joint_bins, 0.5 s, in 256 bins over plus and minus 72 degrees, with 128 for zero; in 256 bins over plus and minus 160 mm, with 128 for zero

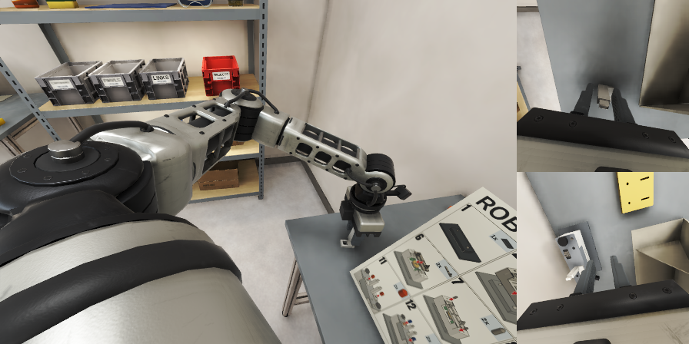R joints 107 67 -101 85 -84 95 -44, 460 -421 232, 0 0 -100, -88 48 0, 28. L joints 78 38 -99 94 -103 69 -162, 466 147 32, 7 -7 -99, -67 -74 0, 34. Torso joints 472. Base. Head 52 41. Camera 92 66 503, 46 59 -66, 79 -61 0

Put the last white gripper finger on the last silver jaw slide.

128 128 128 128 128 128 128 65 128 128 128 128 128 128 128 0 128 128 128 128 128 128
